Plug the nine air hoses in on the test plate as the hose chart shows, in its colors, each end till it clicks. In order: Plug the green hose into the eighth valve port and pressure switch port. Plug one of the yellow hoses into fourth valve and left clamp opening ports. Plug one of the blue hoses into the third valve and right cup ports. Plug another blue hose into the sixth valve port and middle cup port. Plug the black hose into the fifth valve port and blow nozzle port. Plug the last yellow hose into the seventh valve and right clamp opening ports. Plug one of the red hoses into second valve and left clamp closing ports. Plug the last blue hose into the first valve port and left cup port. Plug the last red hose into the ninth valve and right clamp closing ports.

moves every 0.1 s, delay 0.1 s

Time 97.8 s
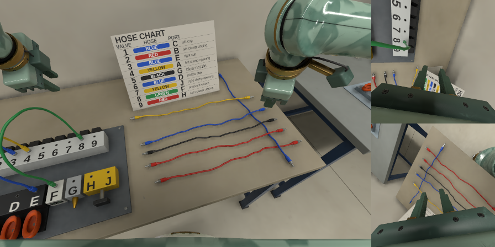C553 R559581334527592527473534410031e613536295 L415582344485589543476454586029e374546272 E500553

R529523534495486489500 L525526487491492515500
R526524533495486488500 L526527489491492514500
R524525532496486488500e491529503 L527527490490493514500
R521526532496486488500 L528528491488493513500
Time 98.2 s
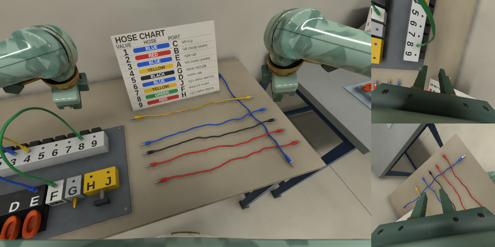C553 R571591349536590525498528404031e612548295 L427593339461588528475461589029e388547290 E500553

R519526530497487488500 L530528493488493512500
R516526530497487487500 L532527494487494511500
R515526530497487486500 L535527495486495509500
R513527530497487486500 L537527497485495508500e559500526
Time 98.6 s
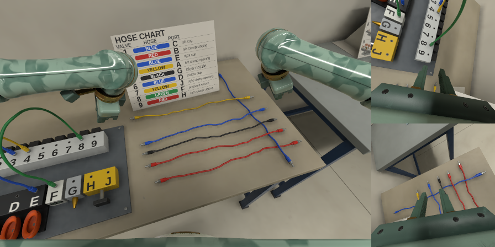C553 R580603362548584527521519404031e605558298 L440606336444582507473473592029e410546305 E500553

R512529530496488486500 L539526498484495507500e563505521
R511533528496489487500 L539527499485496506500e562517513
R510536525497491488500 L536530498487497505500e560523505
R507536518498493491500 L528531499490498503500e550523499
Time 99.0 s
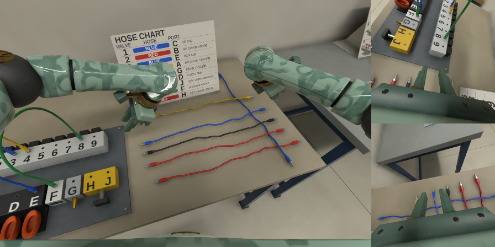C553 R586617374559575530539506408031e594564301 L457618336435574484468492594029e438551311 E500553

R504533511499495494500 L519531499494499501500e537526495
R501530506500497497500 L510529499497500500500
R499524503500498499500 L503524499499500500500
R498514501 L500515499
